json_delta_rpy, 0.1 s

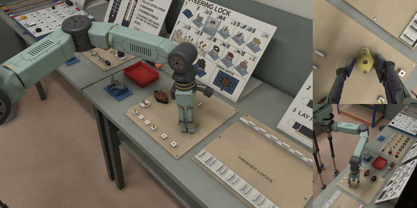R 699 -345 24, 4 -17 -99, -89 -45 4, 53. Base. Camera 154 -678 682, 55 49 -68, 66 -75 0

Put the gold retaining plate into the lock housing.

{"arm": {"grip": 0.29}}
